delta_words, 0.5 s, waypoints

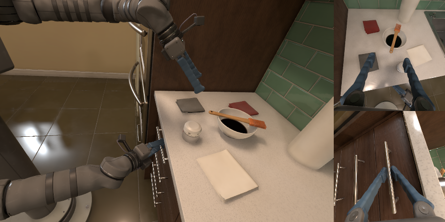R 45 521 441, 62 27 74, 34 -94 7, 10. L 136 228 485, 67 74 -6, -9 0 -100, 90. Camera 556, 8 61 79, 99 -13 0

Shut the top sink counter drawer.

R right 3 up 1 tipaway 0 open 32 L right 0
